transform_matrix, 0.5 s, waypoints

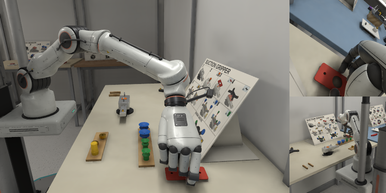R 685 -497 855, 0 0 -100, -3 -100 0, 26, tips 24 33 155, 24 99 156, 9 61 95, -14 58 84, -30 57 76. Base. Camera 559 -977 1253, 3 95 -31, 100 -4 -2
matrix: 1.000 -0.030 0.001 0.685 -0.030 -1.000 -0.001 -0.497 0.001 0.001 -1.000 0.855; gripper: 0.026; thumb: 0.024 0.033 0.155; index: 0.024 0.099 0.156; middle: 0.009 0.061 0.095; ring: -0.014 0.058 0.084; little: -0.030 0.057 0.076
base: 0.000 0.000 0.000

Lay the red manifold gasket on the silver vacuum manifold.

matrix: 0.980 -0.200 -0.003 0.645 -0.200 -0.980 0.004 -0.449 -0.003 -0.004 -1.000 0.900; gripper: 0.011; thumb: 0.024 0.043 0.152; index: 0.026 0.089 0.153; middle: 0.009 0.062 0.090; ring: -0.014 0.060 0.081; little: -0.030 0.058 0.073
